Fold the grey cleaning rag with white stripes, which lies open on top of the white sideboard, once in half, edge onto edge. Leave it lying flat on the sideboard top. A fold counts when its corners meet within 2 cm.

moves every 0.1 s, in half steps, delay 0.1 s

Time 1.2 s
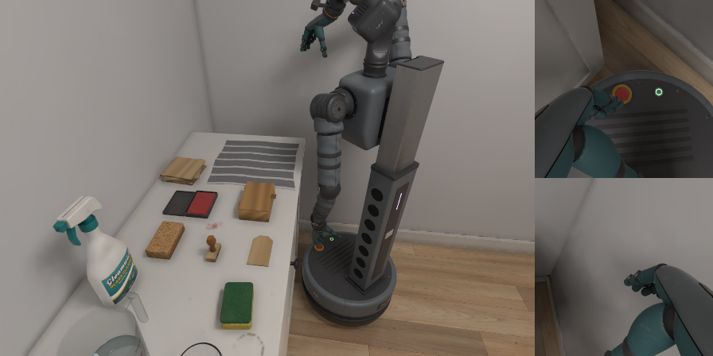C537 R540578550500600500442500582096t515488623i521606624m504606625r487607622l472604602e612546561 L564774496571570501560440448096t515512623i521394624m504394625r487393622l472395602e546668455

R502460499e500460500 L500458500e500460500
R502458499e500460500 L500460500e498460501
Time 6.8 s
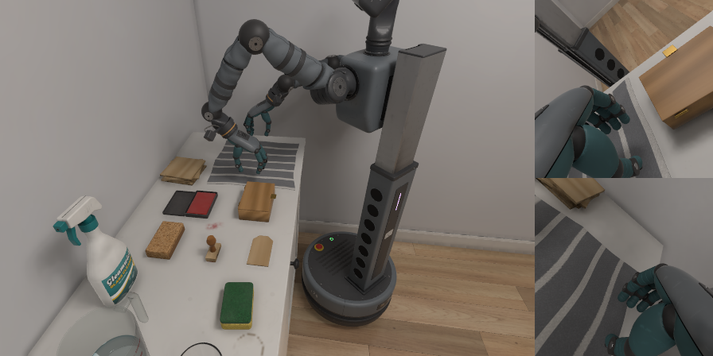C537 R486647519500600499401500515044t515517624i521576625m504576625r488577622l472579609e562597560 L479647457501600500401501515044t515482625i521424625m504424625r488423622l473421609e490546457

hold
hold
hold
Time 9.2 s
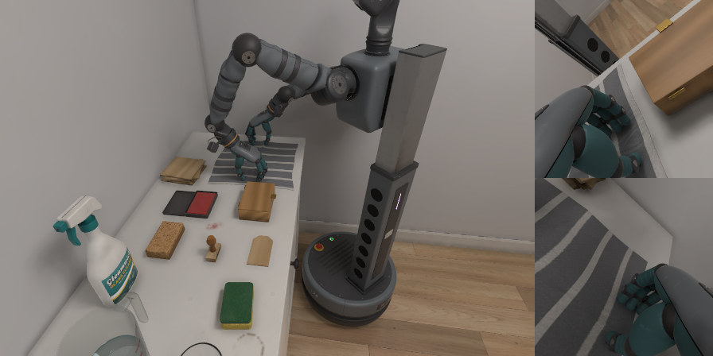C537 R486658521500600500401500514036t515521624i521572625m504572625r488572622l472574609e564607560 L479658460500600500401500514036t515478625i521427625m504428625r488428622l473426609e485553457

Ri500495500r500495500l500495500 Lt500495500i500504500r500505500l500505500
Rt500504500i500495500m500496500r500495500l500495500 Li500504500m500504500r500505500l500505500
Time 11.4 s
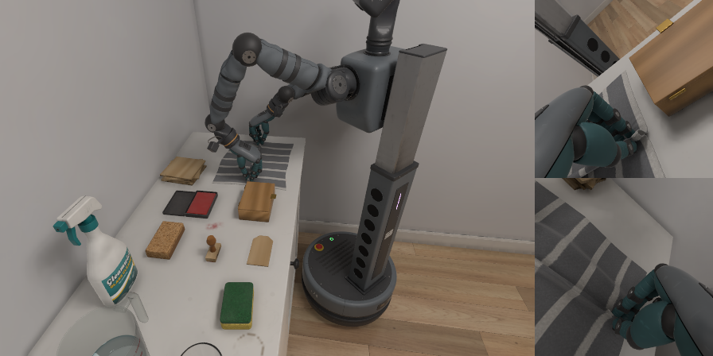C537 R486658521500600500401500514000t514538624i521552626m505551625r488547622l472549609e564607560 L479658460500600500401500515000t515461626i521448626m504451626r488453622l473451609e485553457

hold
Rm499490495 Li496519491
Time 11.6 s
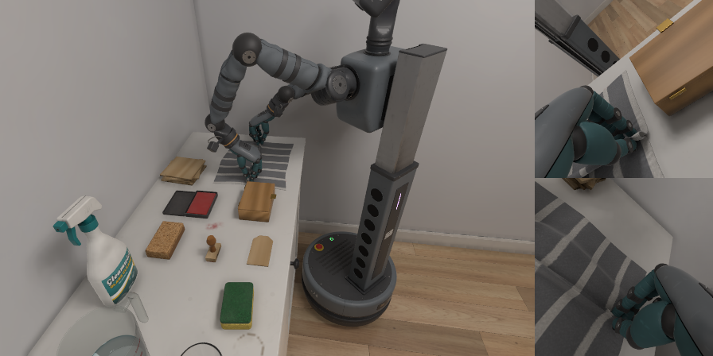C537 R486658521500600500401500514000t514539624i521552626m505551625r488547622l472549609e564607560 L479658460500600500401500515000t515460625i522448626m507451627r488453622l473451609e485553457

Ri498479490
hold
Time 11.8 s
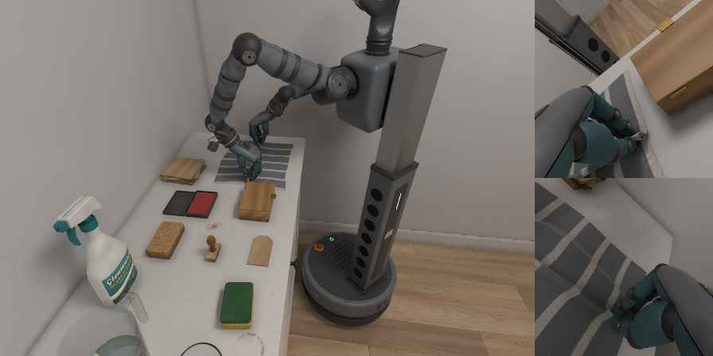C537 R486658521500600499401500514000t514539624i521552626m503550625r488547622l472549609e564607560 L479658460500600501401500515000t515460625i522448626m508451627r488453622l473451609e485553457

Rt505532484i498478490
Rt505532484
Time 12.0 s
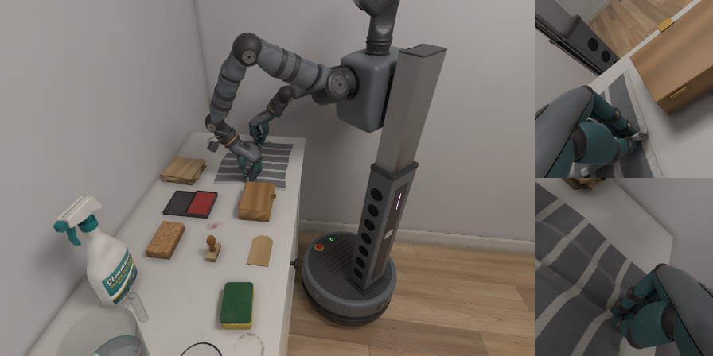C537 R486658521500600500401500514000t515539624i522551626m502548624r488547622l472549609e564607559 L479658460500600501401500515000t515460625i522448626m508451627r488453622l473451609e485553457

R503500501 L503500497
R502486504501502502500t505533484 L499486498499500503500
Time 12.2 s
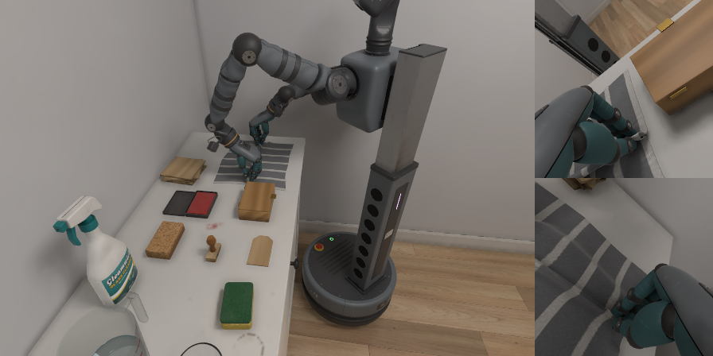C537 R486658521500600499401500514000t514539624i521551626m502548624r488547622l472549609e564607559 L479658460500600501401500514000t515460625i522448626m508451627r488453622l473451609e485553457

R498466505502502506500 L494466500500500504500
R492444508504504509500 L487444505501502508500m497512493
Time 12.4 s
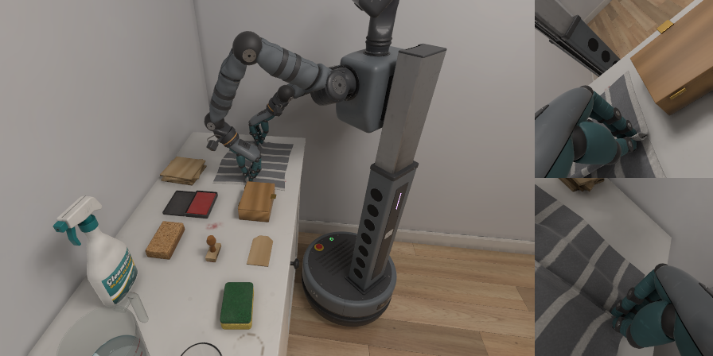C537 R486656521499600500401499515000t514540624i521551626m502548624r488547622l472549609e564607560 L478656460499600500401499514000t515460625i522448626m508451627r488453622l473451609e485552457

R488432512504506514500 L479432511503506512500
R482428514504508520500 L466428516503508518500e535460485
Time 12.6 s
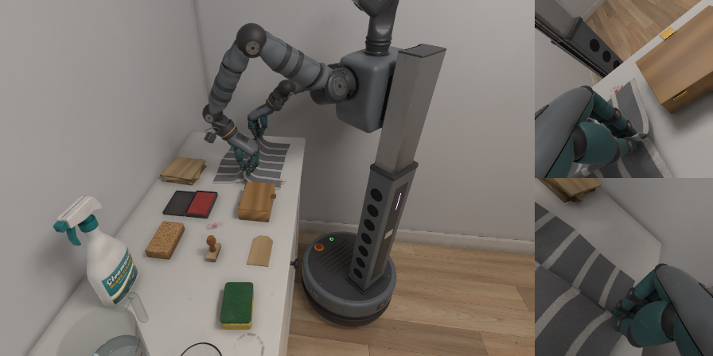C537 R484650522495600501401495516000t514540624i521552626m502548624r488547622l472549609e564604560 L476649461495600501401495516000t515460625i522448626m508450627r487453622l473451609e488548457

R475428519506510524500m503492496 L455428521504510524500e537472463
R471430519506510524500e492464501 L449430523504510526500e531486455
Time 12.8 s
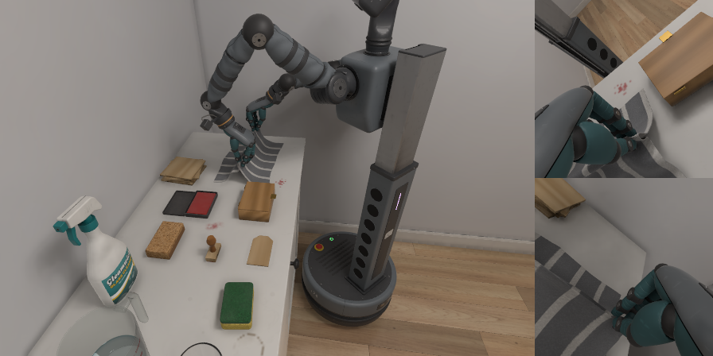C537 R481642524487599503403487519000t514540624i521552626m502549624r488547622l472549609e564602561 L471641463488599503403487519000t515460625i522448626m508450627r488453622l473451609e492543456

R468434518506510524500e492452501 L445434523506508524500e520500455
R469434519506510526500e493458499 L443438524506508524500e510508461
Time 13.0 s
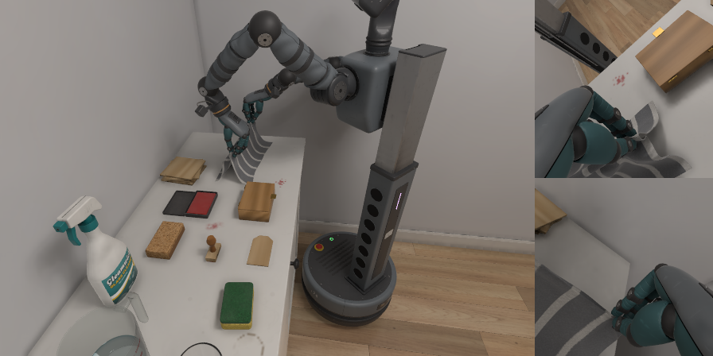C537 R476632527477597507406476523000t515540624i521552626m505549625r488547622l472549609e563595562 L463632467477597507406476523000t515460625i522448626m508450627r488453622l473451609e498540449

R469438519507510523500 L444438526504510524500e507504480
R473446518506508519500 L451446523504508520500t504463481e502502495
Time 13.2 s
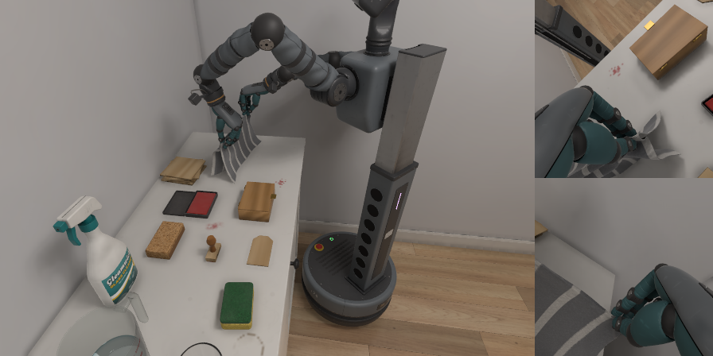C537 R473627529470595510409469525000t515540624i521551626m505549625r488547622l472549609e562593562 L458627469470595509408469525000t515460625i522448626m508450627r487453622l473451609e498541447

R476454516504506516500e492476492 L458454519504506516500e495510493
R481466512503504512500e495474493 L469466515503504512500e491510495
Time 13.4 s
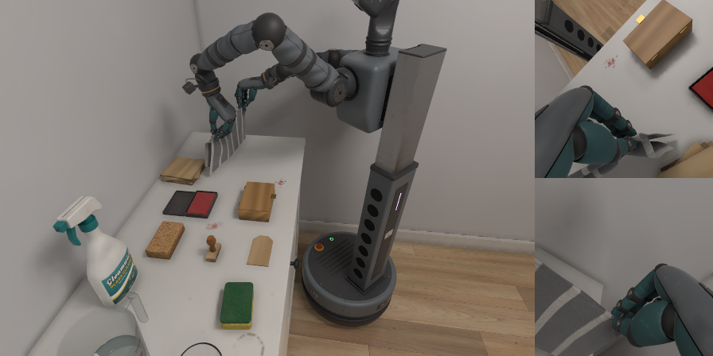C537 R469620531463592513412461528000t515540624i521551626m505549625r488547622l472549609e561589561 L451620472463592511412461527000t515460625i522448626m508450627r487453622l473451609e499541445

R488476507501502508500e496476495 L478478509501502508500
R495488504 L489490505
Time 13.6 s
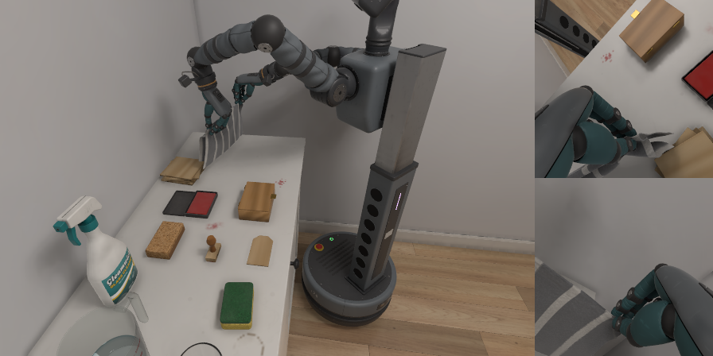C537 R467617532460591514414458528000t515540624i521551626m505549625r488547622l472549609e561586561 L448617473460591512413459528000t515460625i522448626m508450627r487453622l473451609e498542445

hold
R504498500 L504498498
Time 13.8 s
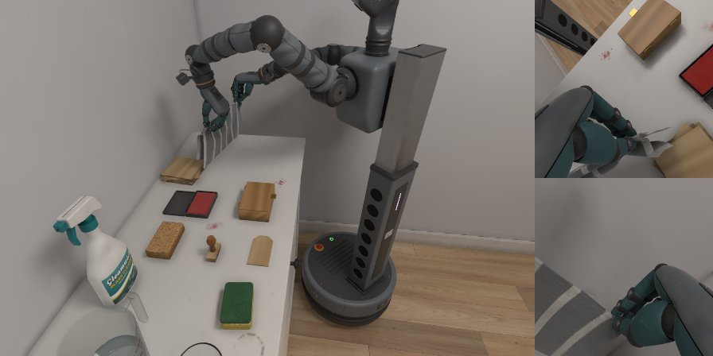C537 R466617532460591514414458528000t515540624i521551626m505549625r488547622l472549609e561586561 L447617474460591512413458528000t515460625i522448626m508450627r487453622l473451609e498542446

hold
hold
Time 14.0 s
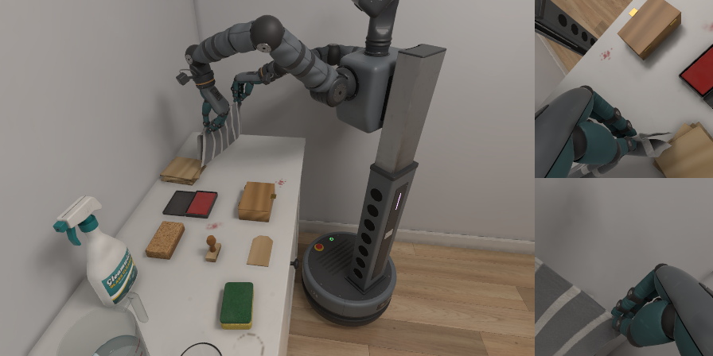C537 R466617532460591514414458528000t515540624i521551626m505549625r488547622l472549609e561586561 L447617474460591512413458528000t515460625i522448626m508450627r487452622l473451609e498542446

hold
hold
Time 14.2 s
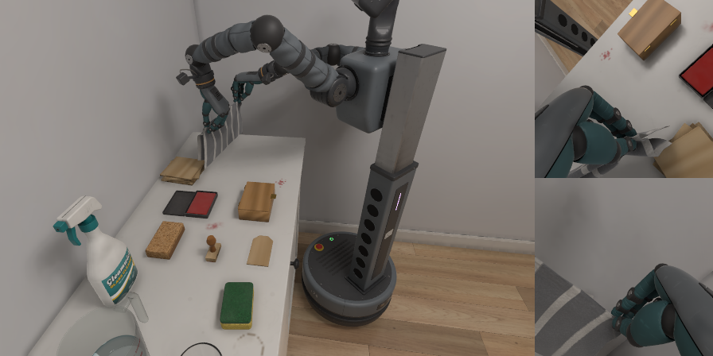C537 R467617532460591514414458528000t515540624i521551626m505549625r488547622l472549609e561586561 L447617474460591512413458528000t515460625i522448626m508450627r487452622l473451609e498542446

hold
hold
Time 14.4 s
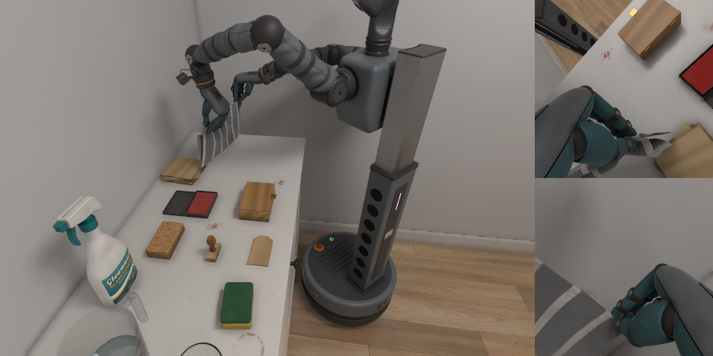C537 R467617532460591514414458528000t515540624i521551626m505549625r488547622l472549609e561586561 L447617474460591512413458528000t515460625i522448626m508450627r487452622l473451609e498542446

hold
hold
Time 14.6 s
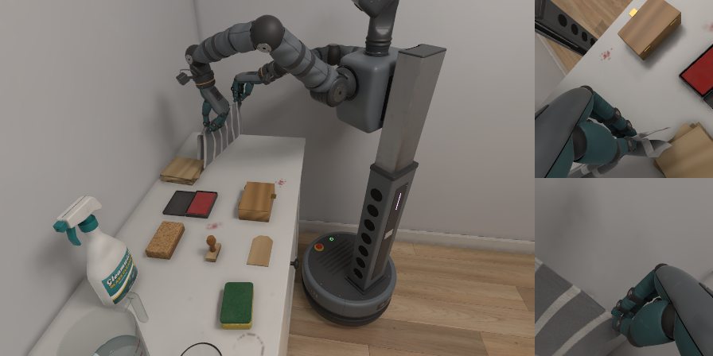C537 R467617532460591514414458528000t515540624i521551626m505549625r488547622l472549609e561586561 L447617474460591512413458528000t515460625i522448626m508450627r487452622l473451609e498542446

hold
hold
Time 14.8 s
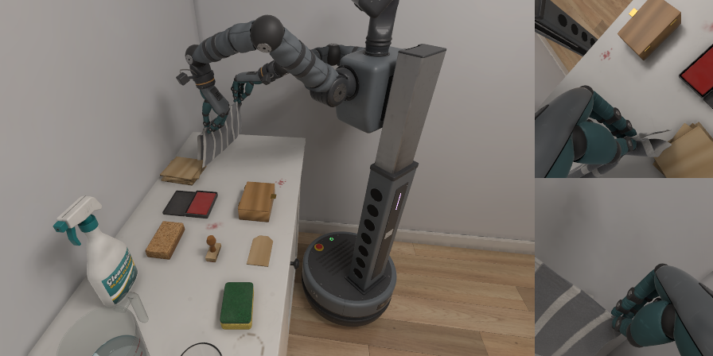C537 R467617532460591514414458528000t515540624i521551626m505549625r488547622l472549609e561586561 L447617474460591512413458528000t515460625i522448626m508450627r487452622l473451609e498542446

hold
hold
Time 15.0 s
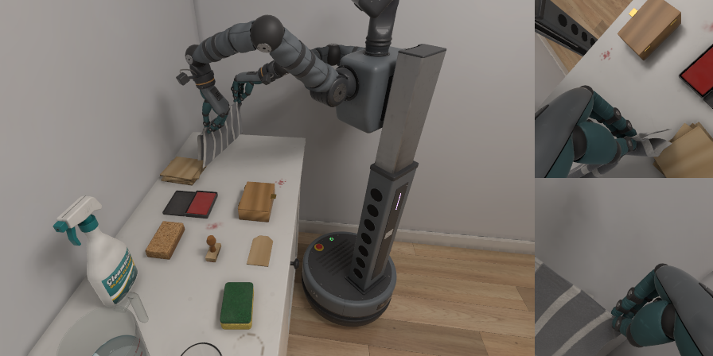C537 R467617532460591514414458528000t515540624i521551626m505549625r488547622l472549609e561586561 L447617474460591512413458528000t515460625i522448626m508450627r487452622l473451609e498542446

hold
hold
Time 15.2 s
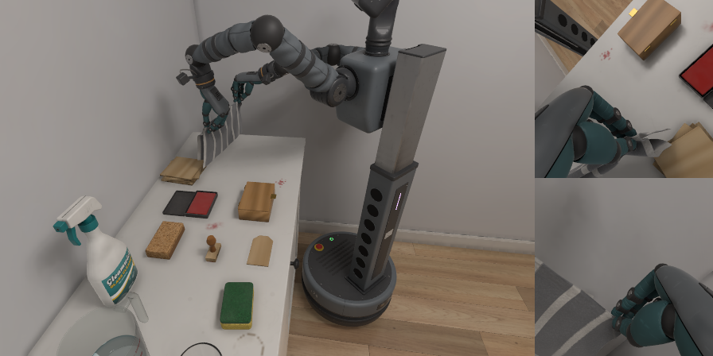C537 R467617532460591514414458528000t515540624i521551626m505549625r488547622l472549609e561586561 L447617474460591512413458528000t515460625i522448626m508450627r487452622l473451609e498542446

hold
R506502500 L506502498
R516514496 L516514496
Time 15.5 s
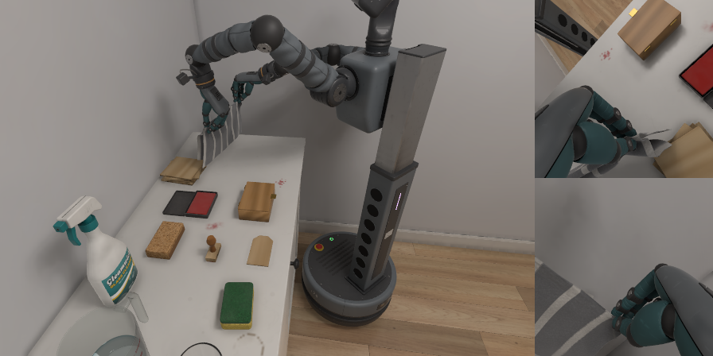C537 R467617532460591514414458528000t515540624i521551626m505549625r488547622l472549609e561586561 L448617473460591512413458528000t515460625i522448626m508450627r487452622l473451609e498542445

R529526492499500498500 L528526490
R547534487498500496500 L546532485500502500500
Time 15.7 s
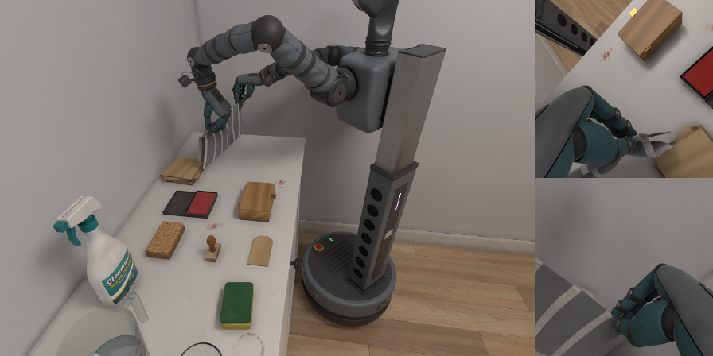C537 R469620531461591513414458528000t515540624i521551626m505549625r488547622l472549609e562588562 L450620473460591512413458528000t515460625i522448626m508450627r487452622l473451609e499542444

R561536481497500493500 L561534481499502498500
R571536479496502491500 L572536476e524500468
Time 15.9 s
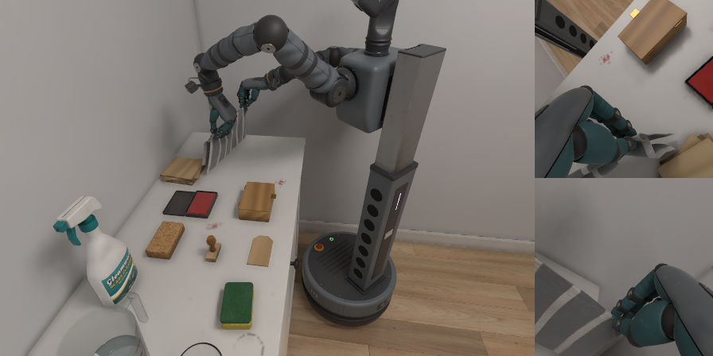C537 R476624529463592512413461529000t515540624i521551626m505549625r488547622l472549609e564590565 L456624471461591513413459529000t515460625i522448626m508450627r487452622l473451609e502541441

R577538477497500488500 L578538474498500496500e523504462
R576542475497500488500 L578542474e521502472
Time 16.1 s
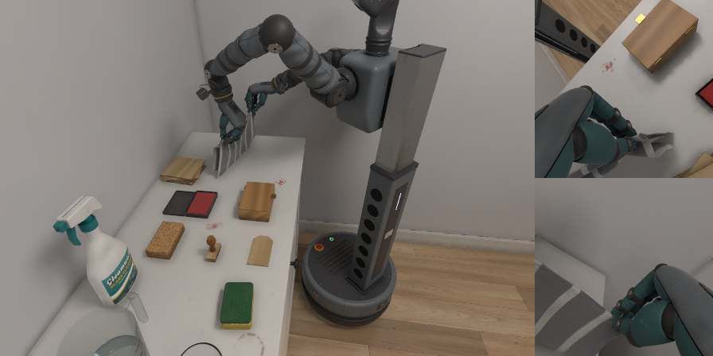C537 R482627527465593512412463530000t515540624i521552626m505549625r488547622l472549609e565591566 L463627469461591512413459529000t515460625i522448626m508450627r487452622l473451609e503541439

R574548476496500486500e515544509 L574548476498500496500
R569556478496500486500e516568502 L569554478498500494500
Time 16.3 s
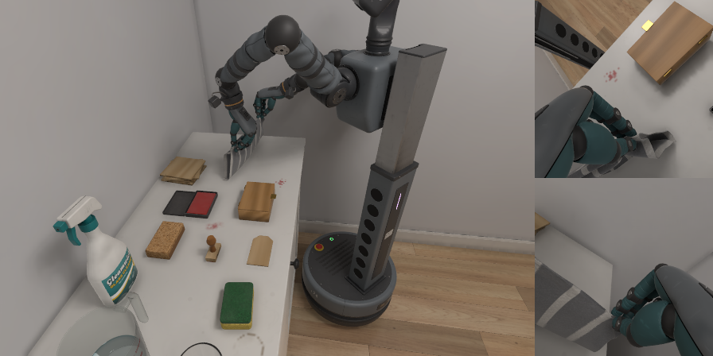C537 R492634524471595510410469530000t515540624i521552626m505549625r488547622l472549609e567596568 L473634465463592512413461529000t515460625i522448626m508450627r487452622l473451609e507540435

R563562480495500489500e522584495 L565560479
R560566482495500489500e530594488 L561564481500500496500
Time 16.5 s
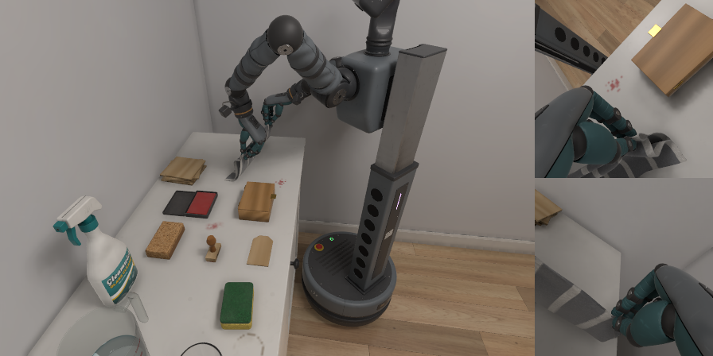C537 R499641521475596508409473530000t515540624i521552626m505549625r488547622l472549609e570605568 L480641463464593511412462529000t515460625i522448626m508450627r487452622l473451609e507541435

R556566483497500488500e535596481 L557566481500500496500
R546558485498500490500m500491495e536584476 L548558485498500496500
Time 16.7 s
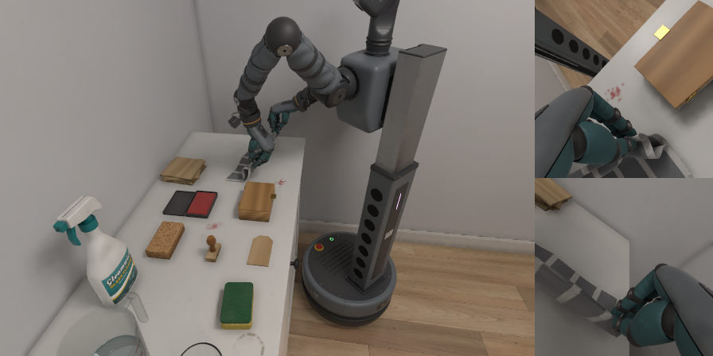C537 R505648519479598507407478531000t515540624i521552626m505549625r488547622l472549609e574616566 L486648461466593511412464529000t515460625i522448626m508450627r487452622l473451609e505542435

R538548488497500493500e536570476 L538548488
R529534492e527548482 L528534490499500498500
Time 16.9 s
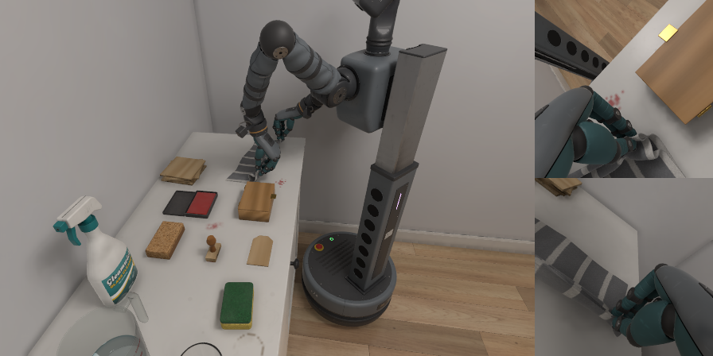C537 R508652518481598506407480531000t515540624i521552626m505549625r488547622l472549609e576620564 L489653460466594511411465530000t515460625i522448626m508450627r487452622l473451609e503543436

R519522494499500498500e517528489 L521522493
R509512496e506512493 L512510497
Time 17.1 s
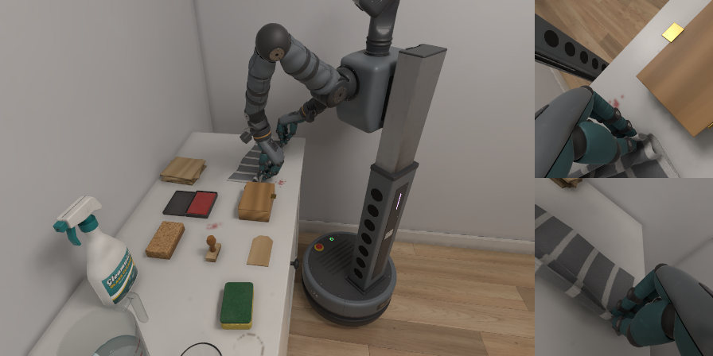C537 R511656517483598506407482531000t515540624i521552626m504549625r488547622l472549609e580627562 L492656459467594511411465530000t515460625i522448626m508450627r487452622l473451609e500545437

R504504498e501504497
L502500499
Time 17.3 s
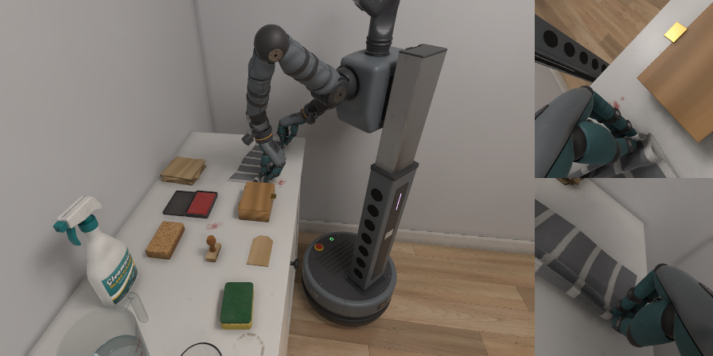C537 R511657517483598506407482531000t515540624i521552626m504549625r488547622l472549609e580628562 L492657459467594511411465530000t515460625i522448626m508450627r487452622l473451609e500545438

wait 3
L502498499
L500498500
hold
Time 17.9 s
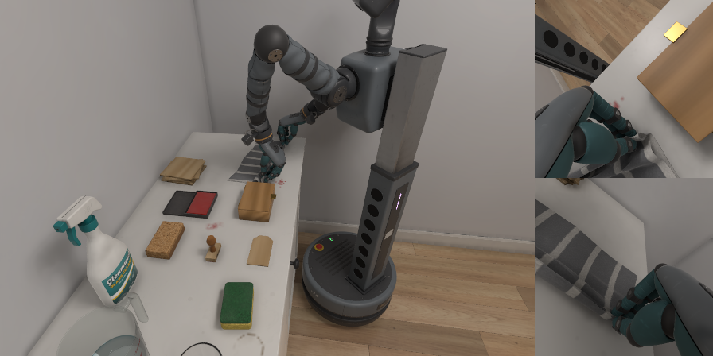C537 R511657517483598506407482531000t515540624i521552626m504549625r488547622l472549609e580628562 L492657459467594511411465530000t515460625i522448626m508450627r487452622l473451609e500546438

hold
hold
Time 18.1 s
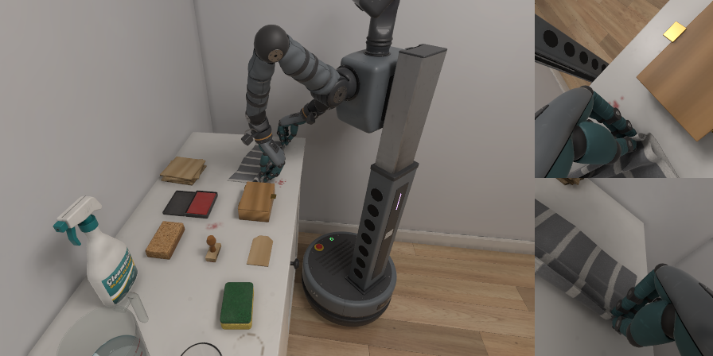C537 R511657517483598506407482531000t515540624i521552626m504549625r488547622l472549609e580628562 L492657459467594511411465530000t515460625i522448626m508450627r487452622l473451609e500546438

R504498500t504528486i498482492m500494496r500503500l499503500 L504498498t503468484i498515493m497510494r500498500l499497501
R503496501t502507496i500502500m500509500r499514502l498510502 L504496498t501490494i499499498m497496498r499489501l497486502
R503494501t501483500i500520500m500524501r499525502l497525501 L502494499t500518500i499479501m497477499r499473501l498474501
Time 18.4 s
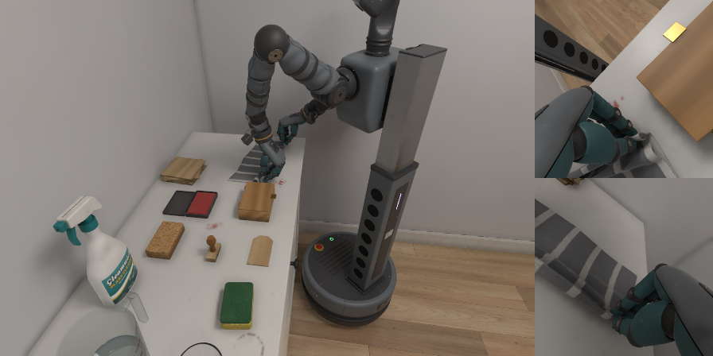C537 R512657517483598506407482531000t515540624i521552626m504550625r488549622l472550609e580628562 L492657459467594511411465530000t516459625i525448626m505450627r487451622l472450610e500545437

R502494499t500473501i500526499m500527501r499531501l501525500 L502494499t499527500i498474500m500475499r499471500l500475500
R504494498t500471501i499525498m500520500r501520498l502521498 L502494499t500531501i498477499m500480499r501479499
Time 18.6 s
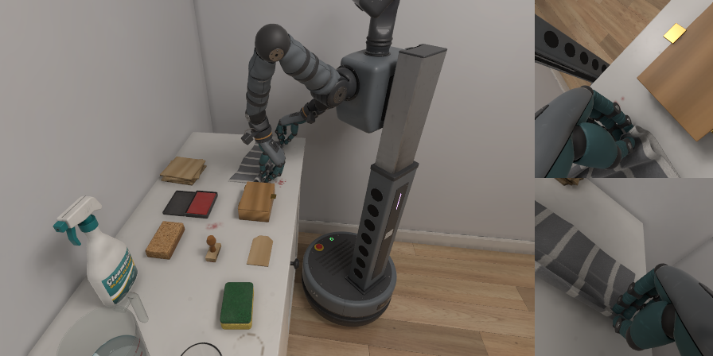C537 R512656517483598506407482531012t515535623i521561627m504564625r487565624l470565611e580628562 L492656459467594511411465530011t515464624i523438626m504438626r486435623l470433611e500545437

R504494498t500484501i500513499m500511500l502511498 L504494498t500516499m500488499l502492499
R506494500t500495500i500504500m500504500l501506499 L506494500i499496499r501497499l501494499
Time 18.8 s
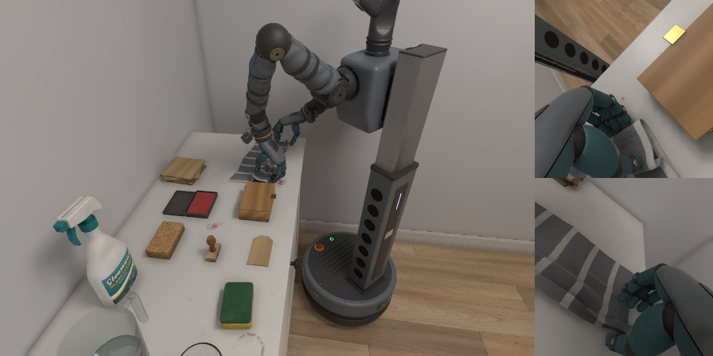C537 R512655517483598506407482531047t515516624i521578625m504576625r487579623l472578610e580627562 L492655459467594511411465530045t515484625i522423625m504425625r487422622l471423611e501545437

R507492497 L508492499m500497500l501496499
R512490497t500501500i500499500 L512490497t500500501
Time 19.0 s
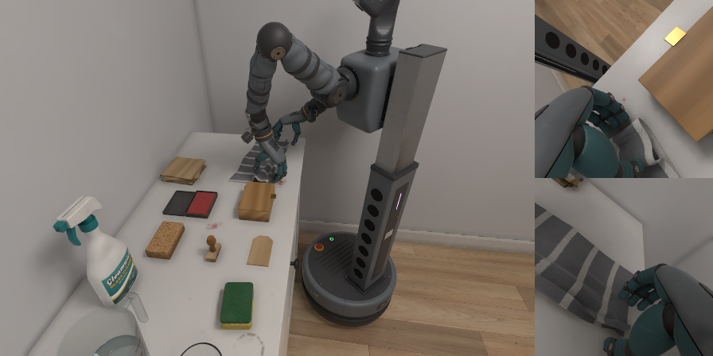C537 R512655517483598506407482531051t515513624i521580626m504579625r488580622l472581609e580627562 L493655459467594511411465530051t515486624i521420625m504421625r488420622l472419610e502544437

R515486494 L516488496
R519476494 L519476494
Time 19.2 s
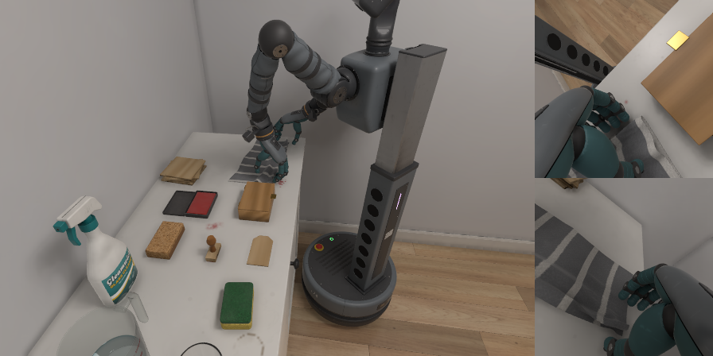C537 R513654517483598506407482531051t515514624i521579625m504579625r488580622l472582609e580627562 L494654458467594511411465530051t515487624i521420625m504421625r488420622l472418609e503543437

R519462494501500502500 L519460494t500499500
R510440498502500506500e478476500 L510440498501500502500e564472476
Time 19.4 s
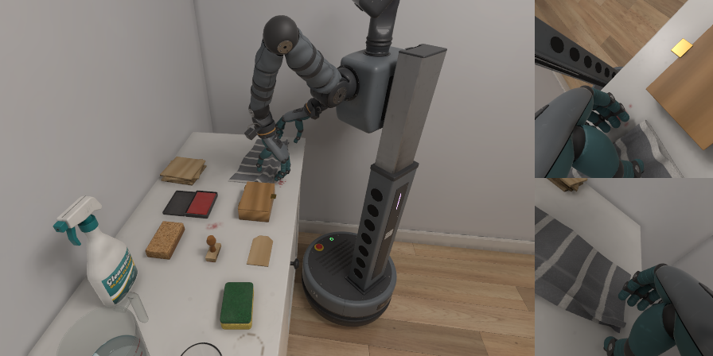C537 R515649516482598506407481531050t515514624i521579625m504579625r488580622l472582609e579626562 L496649457467594511411465530051t515486625i521420625m504421625r488420622l472418609e508539436

R494422502503500507500e462444512 L495422504502500504500e578490453
R472416510504500509500e454414524 L472416510502500504500e562516442
